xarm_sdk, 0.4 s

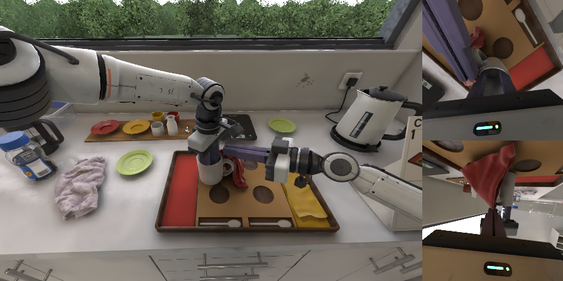R 511 -74 140, 49 85 -21, -86 50 4, 2. L 512 -21 54, 0 -2 -100, -82 57 -2, 37. Base. Head -3 39. Camera 156 -5 466, 78 -4 -63, -5 -100 0
right.set_servo_cartesian([511.3, -74.1, 140.0, 169.7, 77.6, -130.4])
right.set_gripper_position(15)
left.set_servo_cartesian([512.4, -20.9, 54.3, -179.1, -0.9, -124.9])
left.set_gripper_position(243)
base.move(0.0, 0.0, 0.0)
head.move(-3.0, 39.0)

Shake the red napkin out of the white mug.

right.set_servo_cartesian([509.5, -70.5, 139.2, 170.6, 79.1, -129.8])
right.set_gripper_position(0)
left.set_servo_cartesian([510.2, -19.1, 48.8, -179.9, 0.0, -125.2])
left.set_gripper_position(462)
base.move(-0.1, 0.1, 0.0)
